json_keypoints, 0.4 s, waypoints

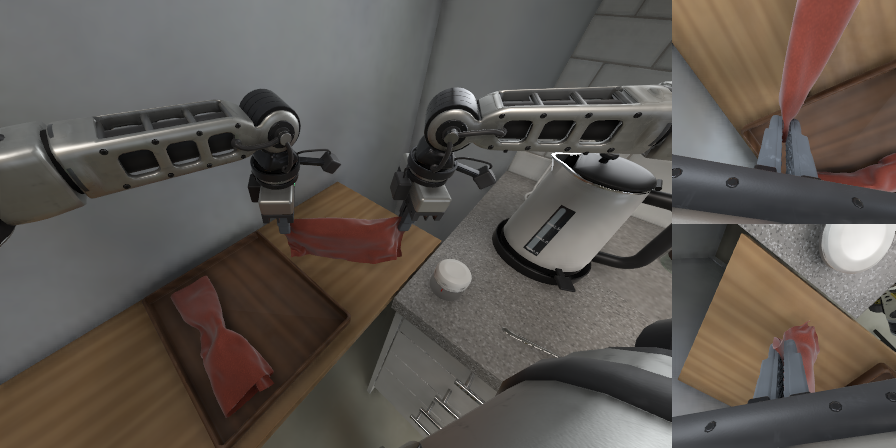R 383 -280 106, 13 3 -99, -94 31 -12, 3. L 463 -66 106, 13 2 -99, -95 30 -12, 7. Base. Head -22 45. Camera 116 -31 443, 66 -27 -71, -37 -93 0
{"right": {"points": [366.8, -282.9, 224.6, 394.0, -283.3, 107.1, 372.0, -276.2, 104.3]}, "left": {"points": [447.5, -68.4, 224.9, 450.8, -61.9, 104.4, 475.9, -69.9, 107.6]}, "base": [0.0, 0.0, 0.000], "head": [-0.384, 0.785]}

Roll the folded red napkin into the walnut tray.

{"right": {"points": [342.8, -256.1, 223.6, 372.5, -260.4, 107.0, 355.0, -251.3, 103.9]}, "left": {"points": [458.4, -56.7, 224.8, 467.3, -51.0, 104.6, 489.9, -62.8, 108.5]}, "head": [-0.383, 0.785]}
